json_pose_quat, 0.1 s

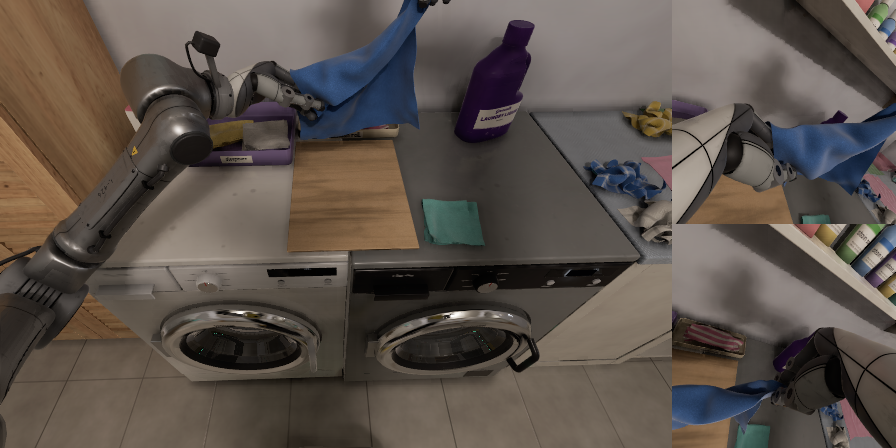R 651 -120 425, -1 -1 -100, 91 -42 0, 0, tips 17 44 135, 26 55 136, 7 53 135, -11 51 131. L 642 34 272, 0 -91 -41, -100 0 0, 0, tips 18 -45 135, 28 -54 136, 7 -51 136, -11 -52 131. Base. Head 0 49. Camera 134 1 548, 66 0 -75, 0 -100 0
{"right": {"position": [0.651, -0.120, 0.425], "rotation": [0.001, 0.842, 0.540, -0.006], "gripper": 0.000, "thumb": [0.017, 0.044, 0.135], "index": [0.026, 0.055, 0.136], "middle": [0.007, 0.053, 0.135], "ring": [-0.011, 0.051, 0.131]}, "left": {"position": [0.642, 0.034, 0.272], "rotation": [0.382, 0.593, -0.596, 0.384], "gripper": 0.000, "thumb": [0.018, -0.045, 0.135], "index": [0.028, -0.054, 0.136], "middle": [0.007, -0.051, 0.136], "ring": [-0.011, -0.052, 0.131]}, "base": [0.000, 0.000, 0.000], "head": [0.000, 0.851]}

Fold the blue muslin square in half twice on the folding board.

{"right": {"position": [0.650, -0.128, 0.412], "rotation": [-0.019, 0.812, 0.583, 0.017], "thumb": [0.020, 0.067, 0.126], "index": [0.022, 0.040, 0.130], "middle": [0.006, 0.048, 0.132]}, "left": {"position": [0.642, 0.043, 0.281], "rotation": [0.347, 0.608, -0.631, 0.335], "thumb": [0.020, -0.067, 0.126], "index": [0.021, -0.040, 0.129], "middle": [0.006, -0.045, 0.132]}}
